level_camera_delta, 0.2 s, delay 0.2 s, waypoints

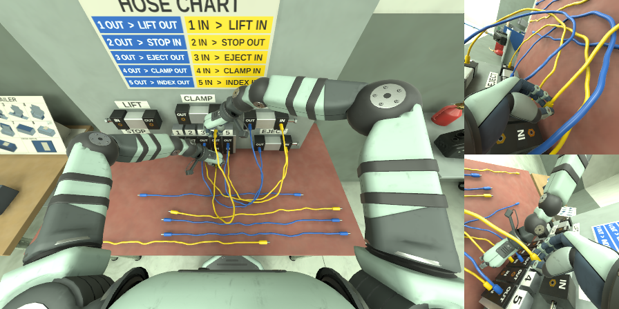R -62 460 422, 0 97 24, -100 0 0, 8, tips 12 30 104, 20 51 105, 6 50 105, -8 36 47. L -73 678 420, 0 97 25, -100 0 1, 7, tips 12 -27 105, 22 -45 106, 6 -47 106, -8 -36 46. Base. Head 0 54. Camera 1546, 0 82 58, 100 0 0

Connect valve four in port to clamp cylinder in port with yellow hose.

R499500505500500500492t502515494i498493497m499491496r500500500 L500499505500500500493t502480493i496509496m499510495r500501501 B501500500
